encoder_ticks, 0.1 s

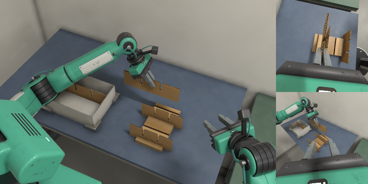R joints 21 57 23 128 -84 80 -11, 488 -350 1233, 64 63 -44, 73 -68 9, 40. L joints 73 8 -55 65 -99 85 -43, 717 -61 1048, 0 -55 -84, -100 1 -1, 5. Torso joints 657. Base. Camera -119 -377 2013, 60 27 -75, 41 -91 0
2285,2698,2308,3499,1090,2962,1923,40,2874,2144,1424,2787,925,3016,1563,5,657,0,0,2048

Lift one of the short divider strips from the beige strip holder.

2323,2699,2188,3499,1073,2963,1885,40,2846,2226,1438,2885,948,3040,1575,0,658,0,0,2048
